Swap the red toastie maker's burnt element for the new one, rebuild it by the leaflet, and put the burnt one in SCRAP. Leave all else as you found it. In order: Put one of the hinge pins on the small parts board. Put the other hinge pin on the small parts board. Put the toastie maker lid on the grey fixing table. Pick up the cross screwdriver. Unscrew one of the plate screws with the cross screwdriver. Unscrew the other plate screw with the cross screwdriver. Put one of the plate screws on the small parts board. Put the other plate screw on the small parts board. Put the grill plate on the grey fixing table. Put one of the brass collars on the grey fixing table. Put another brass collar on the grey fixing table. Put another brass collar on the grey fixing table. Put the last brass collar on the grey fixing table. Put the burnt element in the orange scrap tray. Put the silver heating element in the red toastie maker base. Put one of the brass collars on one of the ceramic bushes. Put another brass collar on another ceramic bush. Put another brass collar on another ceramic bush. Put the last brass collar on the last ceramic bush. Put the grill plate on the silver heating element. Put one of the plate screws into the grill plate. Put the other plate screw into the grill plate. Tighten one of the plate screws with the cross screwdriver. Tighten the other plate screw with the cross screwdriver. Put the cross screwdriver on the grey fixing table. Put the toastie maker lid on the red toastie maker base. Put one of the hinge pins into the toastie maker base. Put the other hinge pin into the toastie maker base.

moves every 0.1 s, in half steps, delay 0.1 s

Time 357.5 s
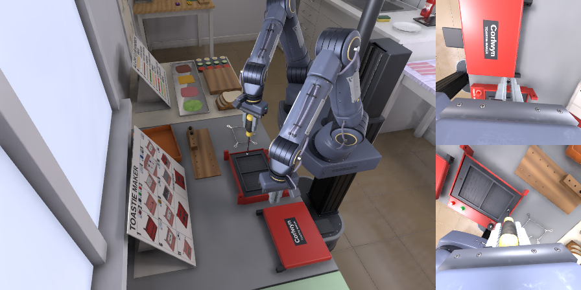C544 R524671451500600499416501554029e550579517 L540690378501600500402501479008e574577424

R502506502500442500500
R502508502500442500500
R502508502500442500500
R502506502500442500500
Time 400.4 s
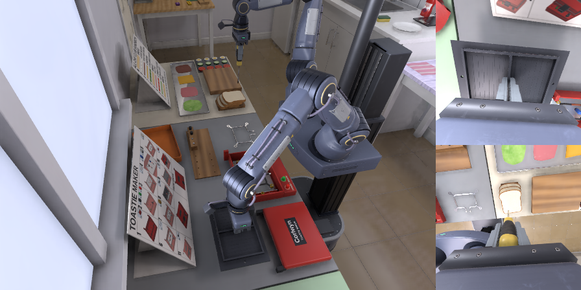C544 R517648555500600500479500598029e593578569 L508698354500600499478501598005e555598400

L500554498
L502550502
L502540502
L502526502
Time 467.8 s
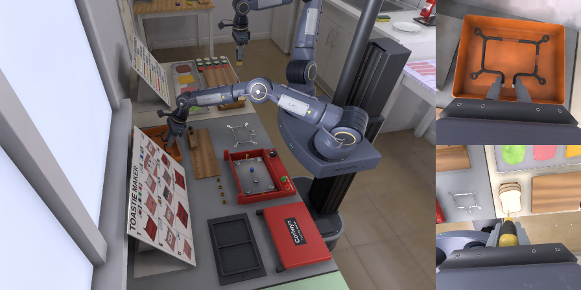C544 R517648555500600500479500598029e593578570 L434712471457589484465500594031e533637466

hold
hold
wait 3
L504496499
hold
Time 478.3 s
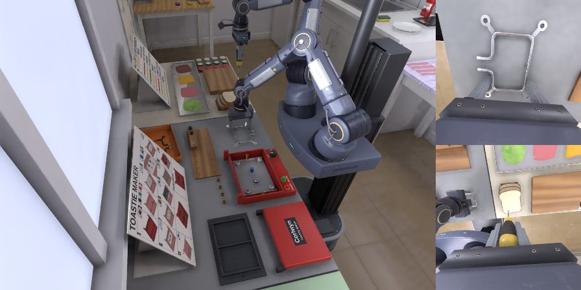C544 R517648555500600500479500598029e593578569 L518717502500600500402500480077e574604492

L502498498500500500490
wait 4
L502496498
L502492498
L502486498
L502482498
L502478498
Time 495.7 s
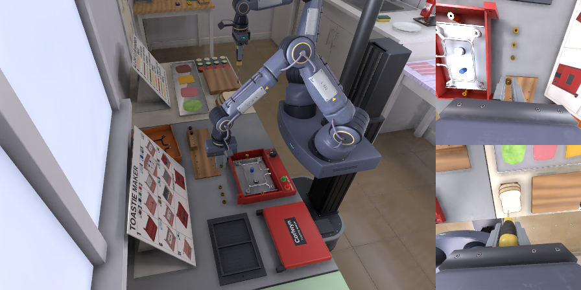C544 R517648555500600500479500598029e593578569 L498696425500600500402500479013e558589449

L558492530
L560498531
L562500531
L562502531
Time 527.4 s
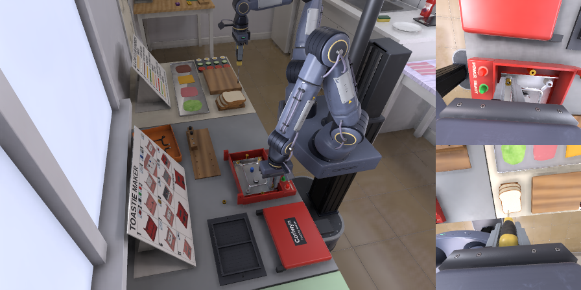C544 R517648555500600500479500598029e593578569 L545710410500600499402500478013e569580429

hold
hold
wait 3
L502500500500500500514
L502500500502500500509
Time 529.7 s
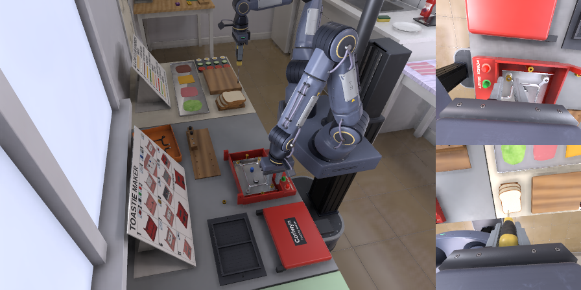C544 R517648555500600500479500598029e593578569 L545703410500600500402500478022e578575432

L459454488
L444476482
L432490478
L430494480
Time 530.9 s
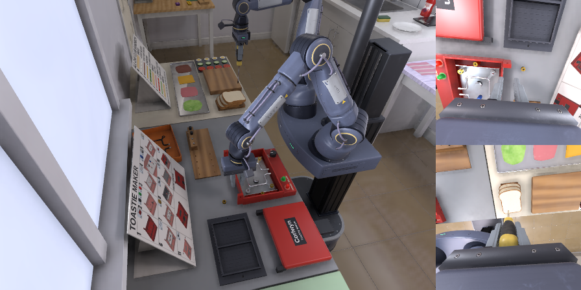C544 R517648555500600500479500598029e593578569 L507695398501600499402501478022e556588432

L459542488
L477558493
L491562495
L497556495
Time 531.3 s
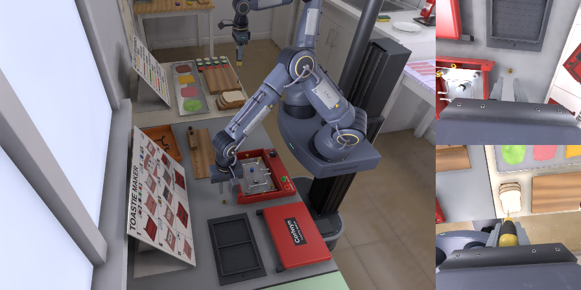C544 R517648555500600500479500598029e593578569 L499704396501600499402501478022e548596430

L500540498
L502524500
L504510501
hold
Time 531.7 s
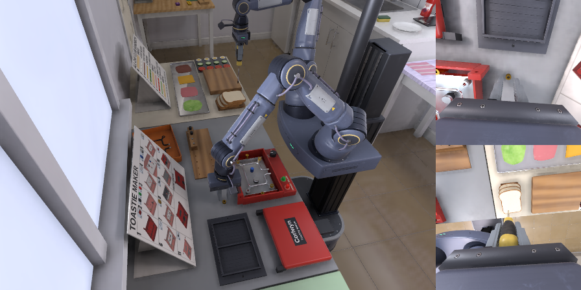C544 R517648555500600500479500598029e593578569 L499712396501600499402500478022e545599429

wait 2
L500500500
L500502498
L500508498
L503512496
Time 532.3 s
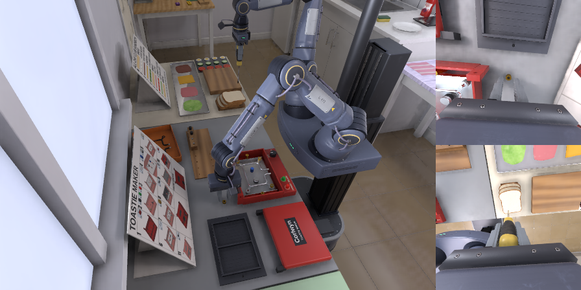C544 R517648555500600500479500598029e593578569 L499713396500600499402500478022e545600429

L500516498502500500500
L501514496
L501510496
L502506498
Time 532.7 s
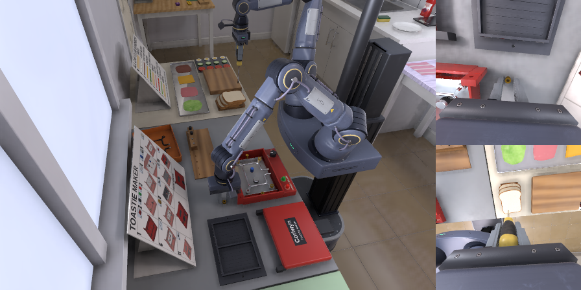C544 R517648555500600500479500598029e593578569 L498716395501600500402501478022e543601427

hold
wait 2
L502500500500500500478
hold
hold
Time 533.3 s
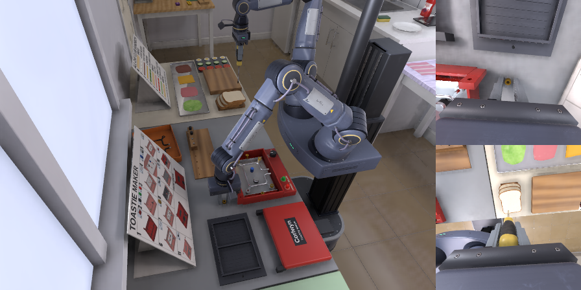C544 R517648555500600500479500598029e593578569 L499717396501600500402501478022e543602427

hold
hold
L502498498
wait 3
L502492500
L502482500
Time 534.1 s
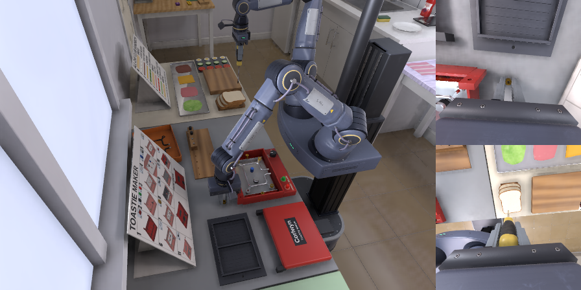C544 R517648555500600500479500598029e593578569 L499717395501600500402501478013e543602427

L502466500
L504452501
L504438499
L506430501
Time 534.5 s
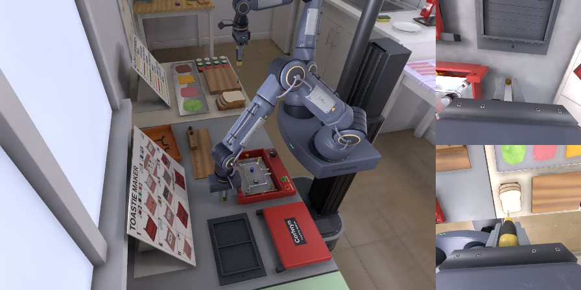C544 R517648555500600500479500598029e593578569 L499709396500600500402500478013e547596428

L517432506
L533442513e542460518
L550460517e544460518
L559478522e544464516
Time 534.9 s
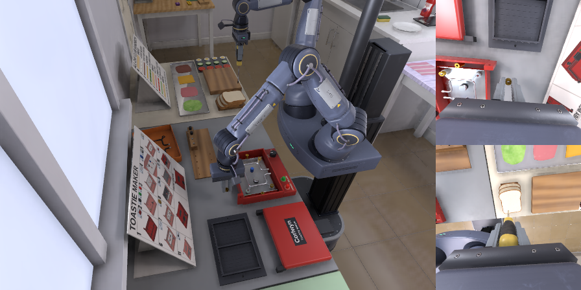C544 R517648555500600500479500598029e593578569 L503696397500600500402500478013e556588431

L567492525
L567502525
L563514525
L556528520
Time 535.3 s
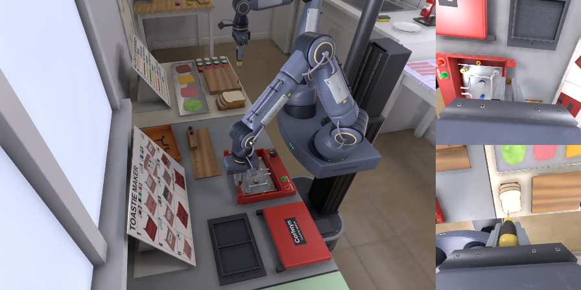C544 R517648555500600500479500598029e593578569 L516695402500600500402500478013e564582433

L537544513
L515550506
L504540501500500500500
L502524500
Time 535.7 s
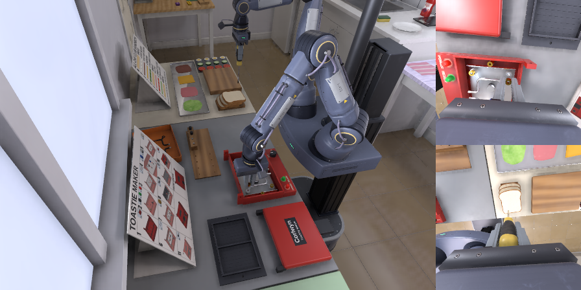C544 R517648555500600500479500598029e593578569 L522704405501600500402501478013e561584432

hold
L502502500
hold
hold
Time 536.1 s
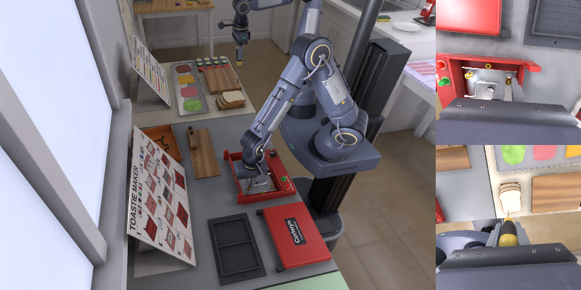C544 R517648555500600500479500598029e593578569 L522707405500600500402500478013e560585432

hold
L502502500
L500504500
L500504498
L500504498
L502506500
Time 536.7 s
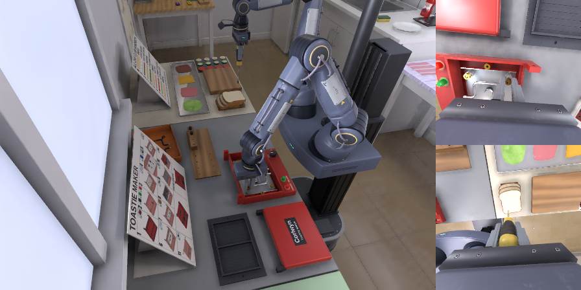C544 R517648555500600500479500598029e593578569 L521707405500600500402500478013e559586432

L502506502
L502506500
L502506500
L502506500
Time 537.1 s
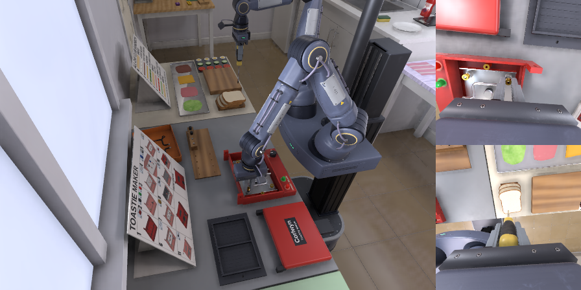C544 R517648555500600500479500598029e593578569 L521709405500600500402500478013e558586432

L500506500
L500504500
L500504500
L502504500
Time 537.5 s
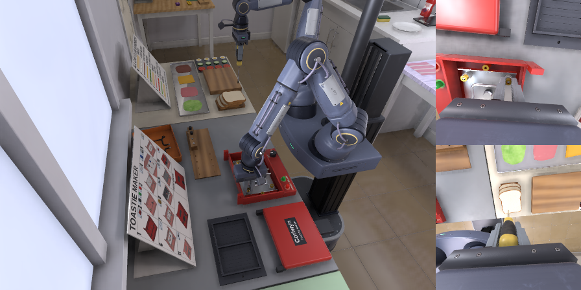C544 R517648555500600500479500598029e593578569 L521710405501600500402500478013e557587432

L502504500
hold
L502498500
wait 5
L500500500500500500514
L500500500500500500509
hold
hold
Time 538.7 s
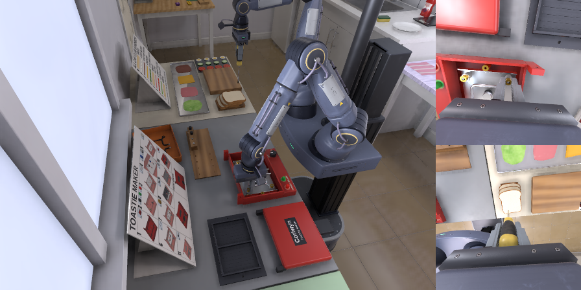C544 R517648555500600500479500598029e593578569 L521710405501600500402501478017e557587432

hold
hold
hold
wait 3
L502490500
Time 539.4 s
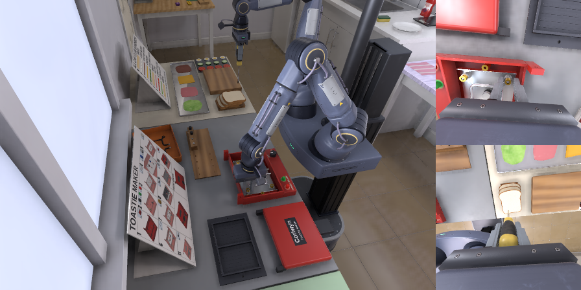C544 R517648555500600500479500598029e593578569 L521711405500600500402500478022e557587431

L502482500
L502466500
L504454499
L503442492
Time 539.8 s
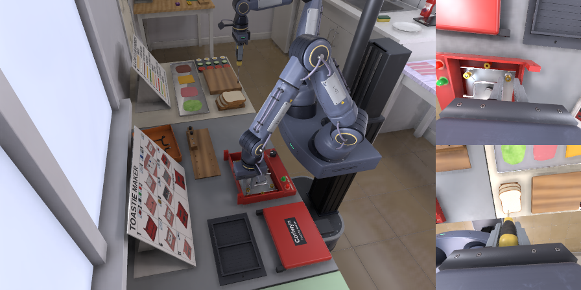C544 R517648555500600500479500598029e593578569 L521704405500600500402500478022e562584433

L500440484500502502500
L495450475500514502500
L494470471500526500500
L493484467500532498500
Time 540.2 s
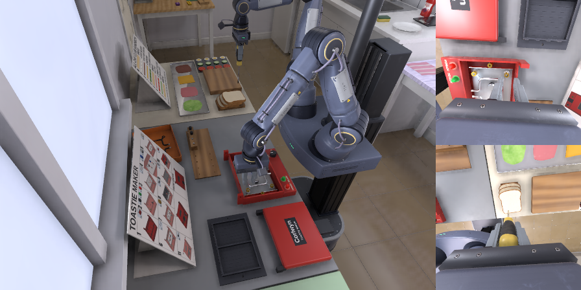C544 R517648555500600500479500598029e593578569 L520695401499600500401499487022e568580430

L493490465500536500500
L493494461500538500500
L492496458500538500500
L490498456500538500500
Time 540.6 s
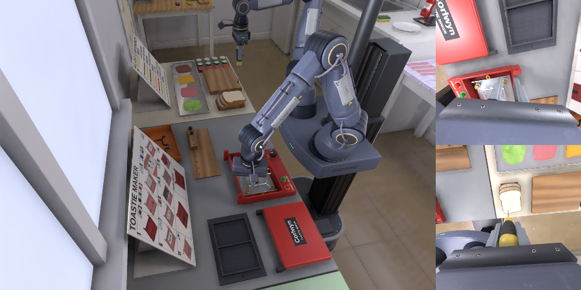C544 R517648555500600500479500598029e593578569 L519693393500600500401500514022e567581424

L490498458500536500500
L492498456500536502500
L492496456500538502500
L492496454500538500500
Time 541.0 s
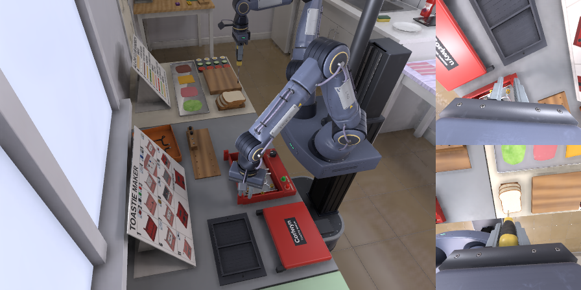C544 R517648555500600500479500598029e593578569 L516693384499600500408499539022e566583417

L490498454500538500500
L490498456500538500500
L490498458500538500500
L490498456498538500500
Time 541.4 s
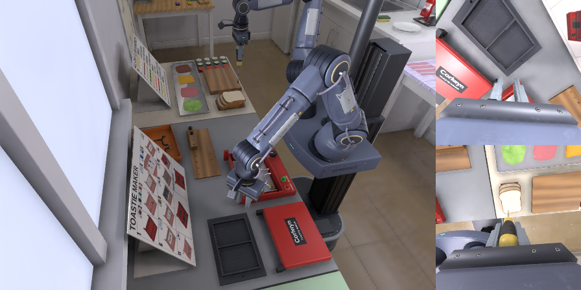C544 R517648555500600500479500598029e593578569 L514693375500600500422500562022e565586410

L490498456498538502500
L490498456500536502500
L490498456500536500500
L490498456500538500500
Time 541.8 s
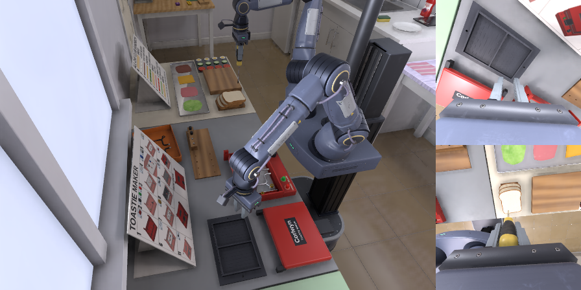C544 R517648555500600500479500598029e593578569 L512693366500600500441500581022e564589404

L490500458500538500500
L492502458500538500500
L493506463500536502500
L495512467500534502500
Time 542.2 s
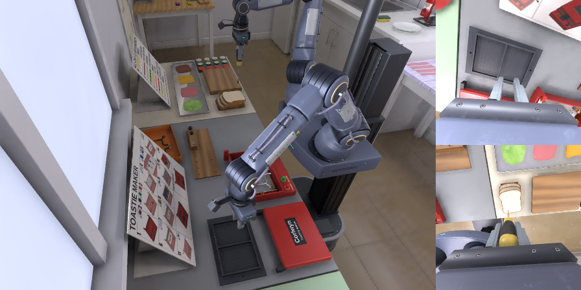C544 R517648555500600500479500598029e593578569 L509693358499600500465500594022e563593398

L495520467498530500500
L493536475498518500500
L496554483
L499560492
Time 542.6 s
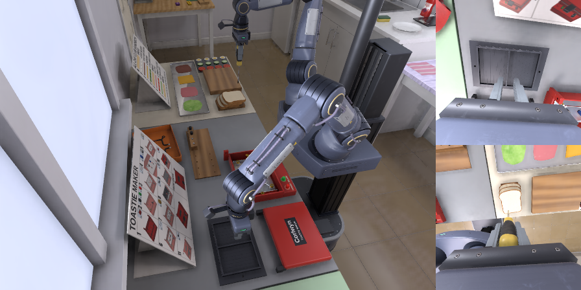C544 R517648555500600500479500598029e593578569 L508701353500600500478500598022e559599394

L501556496
L502540500
L502524500
hold
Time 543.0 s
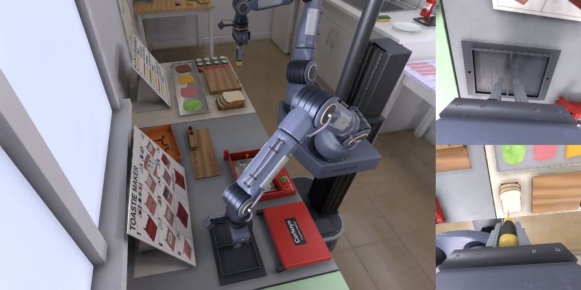C544 R517648555500600500479500598029e593578569 L508710352500600500478500598022e556603391

hold
L502498500
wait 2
L502500502
L502502502
L502508502
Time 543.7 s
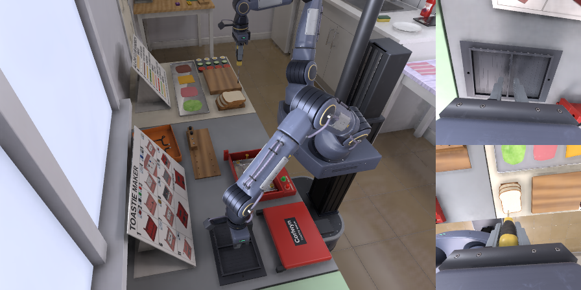C544 R517648555500600500479500598029e593578569 L508710352499600500478500598022e556603391

L501512504
L499514504
L499514504
L500516502
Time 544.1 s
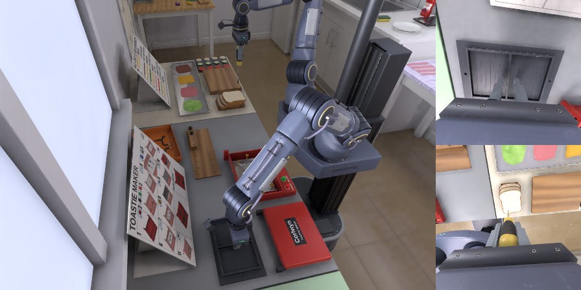C544 R517648555500600500479500598029e593578569 L507713353499600500478500598022e555605391

L502514502
L502508500
L502504500
hold
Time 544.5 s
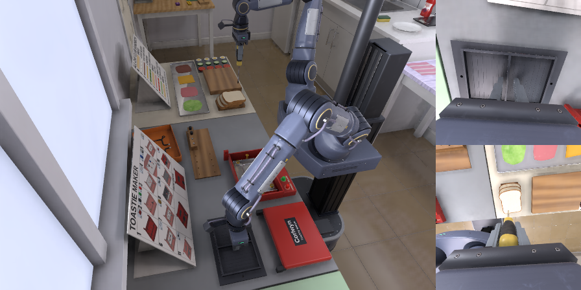C544 R517648555500600500479500598029e593578569 L507715353499600500478500598022e554606391

hold
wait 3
L502498502
hold
hold
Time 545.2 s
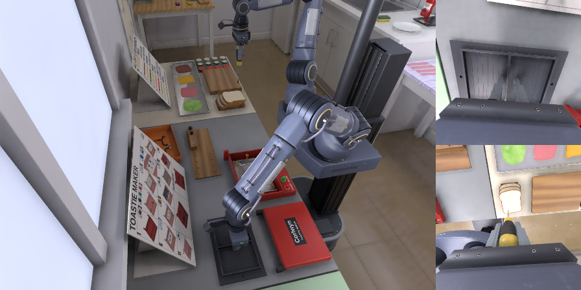C544 R517648555500600500479500598029e593578569 L507716353499600499478500598022e554606391

hold
L502498498500500500478
L503498496
hold
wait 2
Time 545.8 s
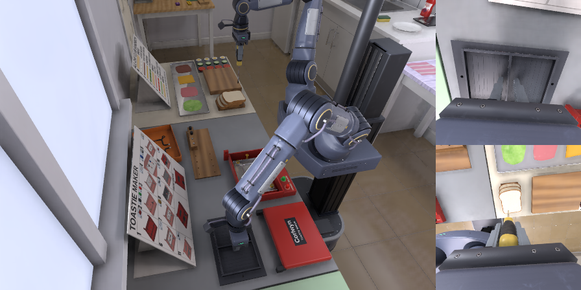C544 R517648555500600500479500598029e593578569 L508716353499600500478500598014e554606391

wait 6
L500496500
L502492502
L502486500
L502480500
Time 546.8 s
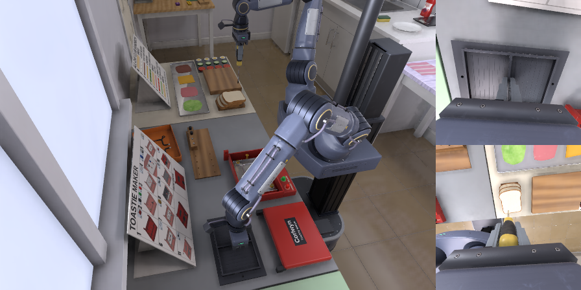C544 R517648555500600500479500598029e593578569 L508715353500600500478500598005e554606391

L500474498500500500500
L502472498
L502470498
L502474500
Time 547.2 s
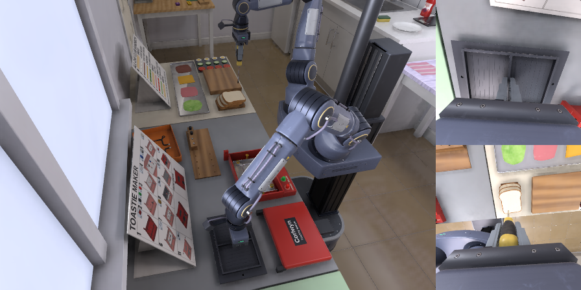C544 R517648555500600500479500598029e593578570 L508711352500600500478500598005e556604391

L500480502
L500486502
Le495500507
hold
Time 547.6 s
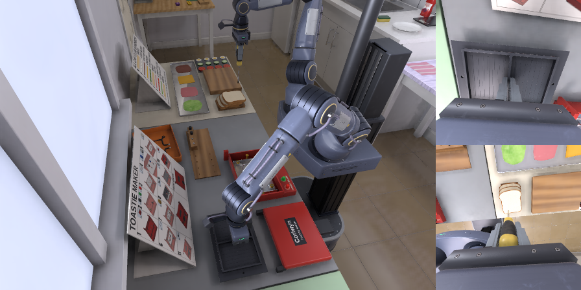C544 R517648555500600500479500598029e593578570 L507708353500600500478500598005e556602392

hold
hold
L502490500
L502484500
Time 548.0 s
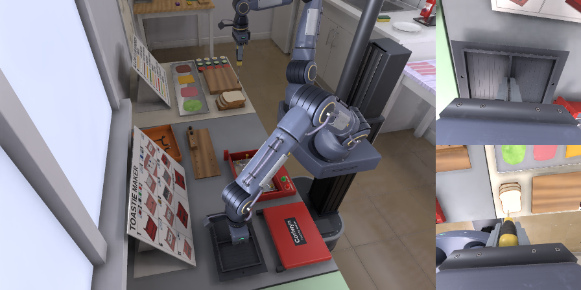C544 R517648555500600500479500598029e593578570 L507708353500600500478500598005e556602393

L502472500
L504462503
L502452502
L502448502
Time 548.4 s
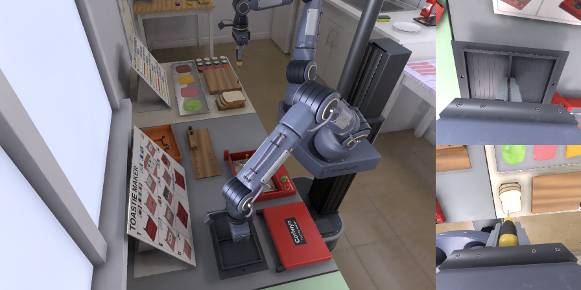C544 R517648555500600500479500598029e593578570 L508701353500600500478500598005e558599394

L505448511
L507452519
L509462534
L514474542
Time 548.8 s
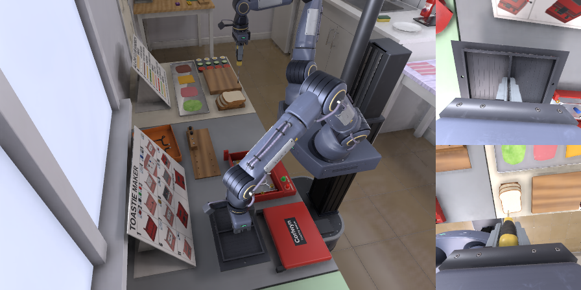C544 R517648555500600500479500598029e593578570 L508693356500600500478500598005e562594397

L515484549
L517490549
L517494549
L518498547
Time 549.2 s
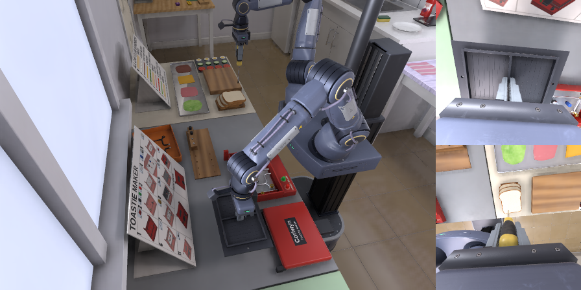C544 R517648555500600500479500598029e593578569 L512691366500600499478500598005e566588402

L515498549
L515494551
L515494549
L517496549
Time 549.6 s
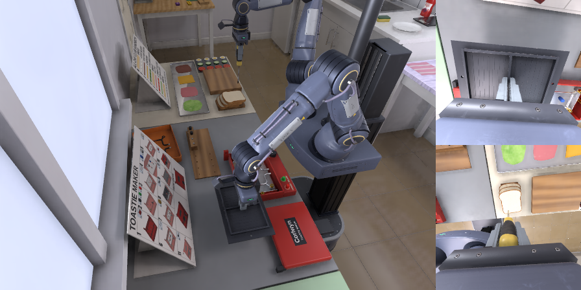C544 R517648555500600500479500598029e593578569 L514691376500600500478500598005e570585405

L517498549
L517496549
L517496549
L517496549
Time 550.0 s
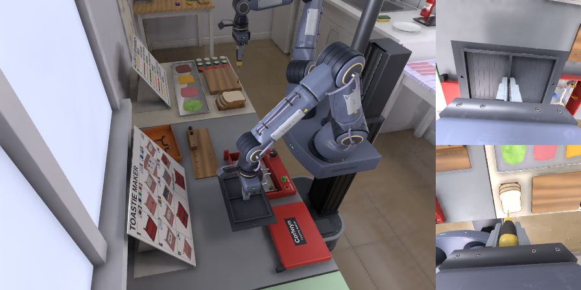C544 R517648555500600500479500598029e593578569 L518691386500600500478500598005e573582409

L517496549
L517494551
L515496549
L515498551
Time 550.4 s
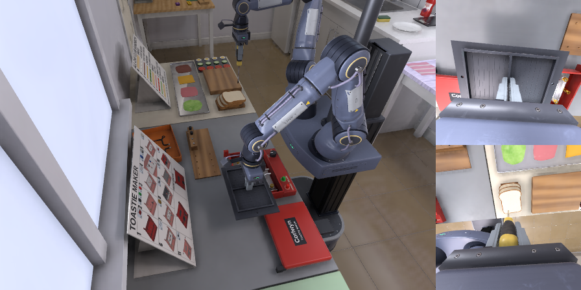C544 R517648555500600500479500598029e593578569 L521691396500600499478500598005e576579412

L515498549
L517496549
L517496549
L517496551e507490523
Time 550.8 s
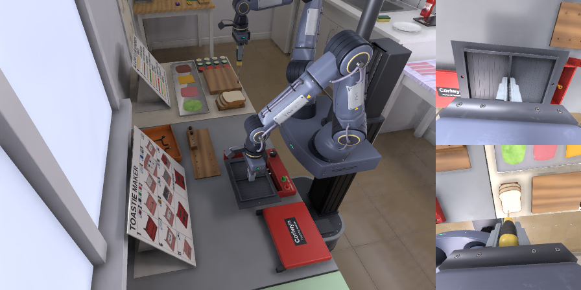C544 R517648555500600500479500598029e593578569 L524691406500600499478500598005e579577415

L517496551e507490523
L517496549e507492519
L517496549e510496516
L517498549
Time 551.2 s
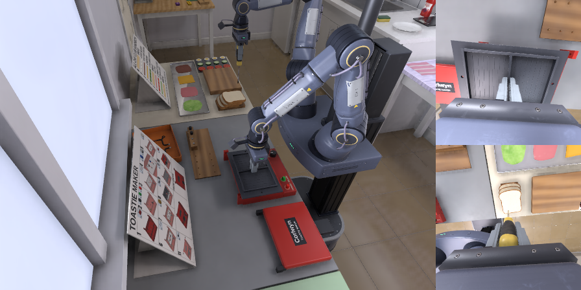C544 R517648555500600500479500598029e593578569 L527691416500600499478500598005e580575420

L515502549
L514510542
L512524532
L509534521
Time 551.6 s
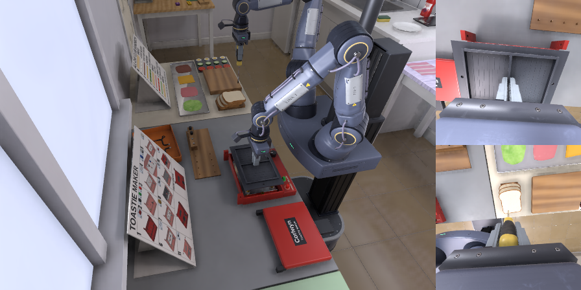C544 R517648555500600500479500598029e593578569 L529694425500600499478500598005e579575424

L507538511
L504534503
L504524499
L502514498
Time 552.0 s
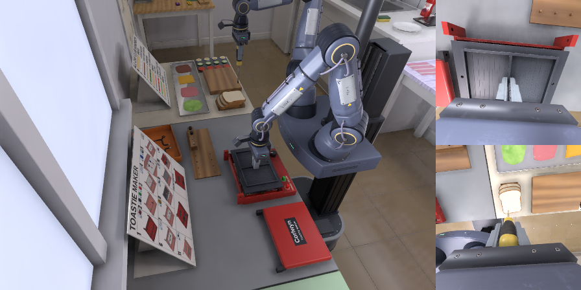C544 R517648555500600500479500598029e593578569 L530702427500600500478500598005e573578425

hold
L502498500
hold
hold
L502496498
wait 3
